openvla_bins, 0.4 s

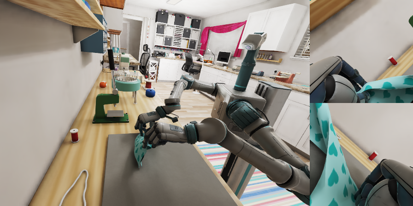R -71 157 687, -38 89 25, -86 -25 -44, 0, tips 21 44 80, 19 42 115, 6 36 87, -8 31 78, -20 32 71. L -24 144 480, -69 67 27, 72 64 25, 0, tips 15 -42 123, 24 -59 122, 6 -55 125, -8 -29 64, -17 -31 56. Camera 431, 11 -92 -37

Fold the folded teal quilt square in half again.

128 128 128 128 128 128 0 128 128 128 129 128 128 128 128 128 128 128 128 128 128 128 142 134 129 128 126 133 1 128 128 128 128 128 128 128 128 128 128 128 128 128 128 128
